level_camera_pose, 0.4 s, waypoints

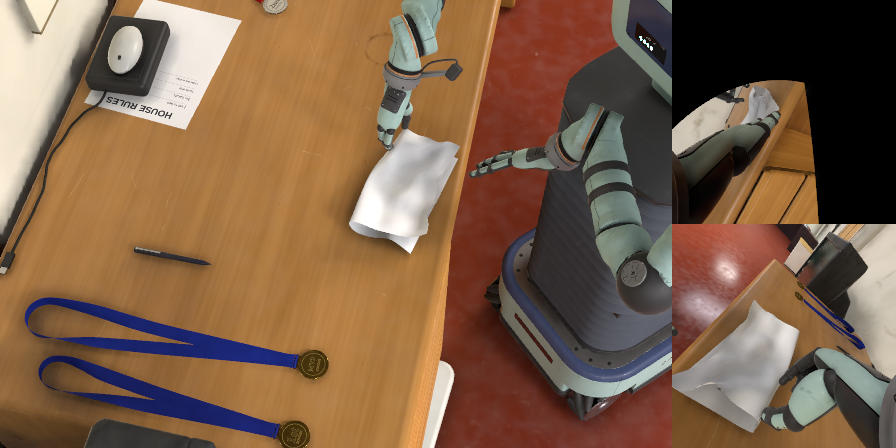R 20 1433 989, 8 99 11, -56 14 -81, 21, tips 13 16 104, 13 62 105, 5 36 62. L 236 1488 903, -8 97 -23, 95 0 -32, 25, tips 47 -87 63, 23 -121 81, 4 -129 86. Camera 2253, -5 87 49, 100 6 0
R505858497508599511444514419021t500500500i500500500m500500500 L559872476492597477595500468025t500500500i500500500m500500500

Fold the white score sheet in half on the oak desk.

R505858497508599511443514419021 L552876485492597478595500468025m500499500
